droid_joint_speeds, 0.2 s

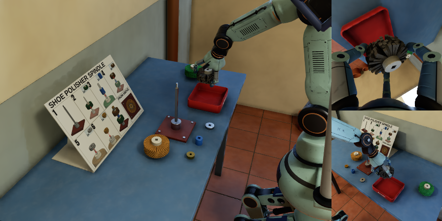R joints 13 -1 117 -24 32 52, 436 -166 164, 33 -34 -88, 61 -64 47, 94, tips 0 -54 147, 49 28 147, -47 26 147. Torso joints 155. Camera 56 994 815, 37 -73 -58, -89 -46 0

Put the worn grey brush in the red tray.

[0.29, 0.37, 0.06, -0.35, -0.33, 0.58, 0.44, 0.000, 0.000, 0.000, 0.000, 0.000, 0.000, 0.000, 0.000, 0.000, 0.000]
